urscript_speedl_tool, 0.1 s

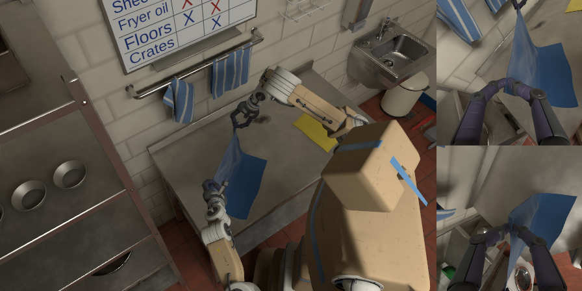R 41 1152 893, -43 90 3, 86 42 -30, 0, tips 0 -4 145, 0 6 148. L -58 1157 611, -10 54 84, 89 43 -17, 0, tips 0 2 146, 0 -8 147. Camera 2299, -3 83 56, 100 3 0

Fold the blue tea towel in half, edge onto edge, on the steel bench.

speedl(in_tool([0.013, -0.045, 0.160, 0.41, 0.17, -0.05]), a=5) # right
rq_move(254) # right
set_thumb([0.000, 0.000, 0.000]) # right
set_index([0.000, 0.000, 0.000]) # right
speedl(in_tool([-0.116, -0.046, 0.106, 0.35, 0.06, 0.23]), a=5) # left
rq_move(255) # left
set_thumb([0.000, 0.000, 0.000]) # left
set_index([0.000, 0.000, 0.000]) # left
